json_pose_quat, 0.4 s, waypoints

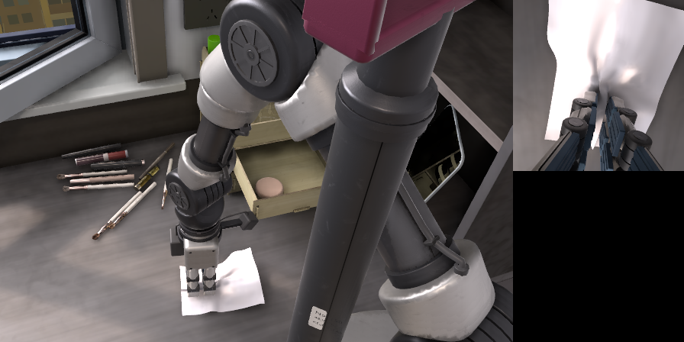R 170 373 21, 0 0 -100, -84 -54 0, 11. Camera -296 117 845, 66 24 -71, 41 -91 7
{"arm": {"position": [0.170, 0.373, 0.021], "rotation": [0.000, -0.877, 0.481, -0.001], "gripper": 0.011}}

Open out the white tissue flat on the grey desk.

{"arm": {"position": [0.171, 0.373, 0.027], "rotation": [0.000, -0.875, 0.484, 0.002], "gripper": 0.032}}
